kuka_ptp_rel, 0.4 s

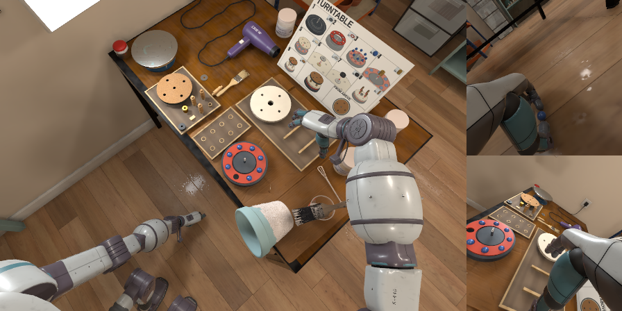R joints -50 137 88 72 117 -63 -44, 899 -215 904, 1 0 -100, 38 92 0, 119, tips 21 -14 151, 30 130 153, 6 130 154. L joints 47 4 -28 21 -38 11 43, 495 123 -1, 0 0 -100, -89 46 0, 15, tips 24 -33 133, 26 -83 135, 9 -54 93. Torso joints 280. Base. Camera 481 -184 1695, 29 18 -94, 51 -86 -1

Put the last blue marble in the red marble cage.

L: GRIP(6.9)
L: SET_thumb({thumb_x 0.0, thumb_y -2.0, thumb_z 0.0})
L: SET_index({index_x 1.1, index_y 5.5, index_z -0.2})
